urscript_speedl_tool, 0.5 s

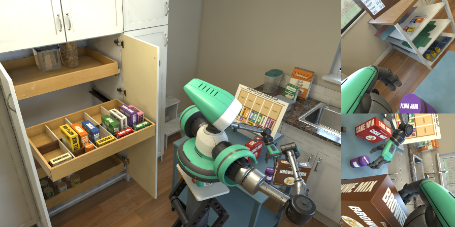R 708 984 1172, 51 86 -8, 14 0 99, 47, tips 16 16 124, 24 78 125, 7 78 125, -10 42 56, -22 42 51. L 723 1218 1442, 5 99 -11, -40 12 91, 66, tips 15 -6 125, 24 -87 125, 7 -87 125, -10 -40 66, -22 -39 60. Base. Camera 2153, 2 50 86, 100 -4 0

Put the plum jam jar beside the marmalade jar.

speedl(in_tool([0.000, 0.000, 0.000, 0.00, 0.00, 0.00]), a=5) # right
rq_move(170) # right
set_thumb([0.000, 0.000, 0.000]) # right
set_index([0.000, 0.000, 0.000]) # right
set_middle([0.000, 0.000, 0.000]) # right
set_ring([0.000, 0.000, 0.000]) # right
set_little([0.000, 0.000, 0.000]) # right
speedl(in_tool([0.000, 0.007, 0.062, 0.00, 0.00, 0.00]), a=5) # left
rq_move(79) # left
set_thumb([0.000, 0.000, 0.000]) # left
set_index([0.000, 0.000, 0.000]) # left
set_middle([0.000, 0.000, 0.000]) # left
set_ring([0.000, 0.000, 0.000]) # left
set_little([0.000, 0.000, 0.000]) # left
set_base([0.000, 0.000, 0.000])
